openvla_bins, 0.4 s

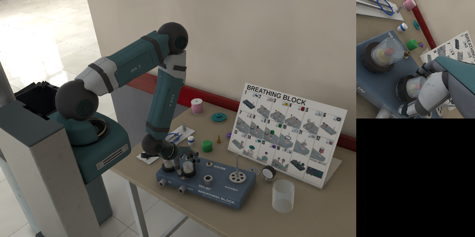R 41 199 1380, 36 84 40, 55 -54 63, 67, tips 15 5 124, 21 87 126, 4 88 125. Base. Camera 996, -12 -83 -54

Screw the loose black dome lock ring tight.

127 127 128 102 114 60 179 128 128 128 128 128 128 128 128 128 128 128 128
